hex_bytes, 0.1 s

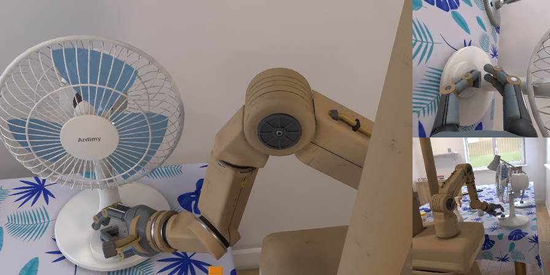R -169 620 544, -77 47 43, -22 -83 51, 8, tips 0 -11 122, 10 11 123, -10 11 123. Camera 692, -1 62 79, 100 1 0

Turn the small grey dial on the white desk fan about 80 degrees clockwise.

800800800800800800E6D800800800800800800800800800
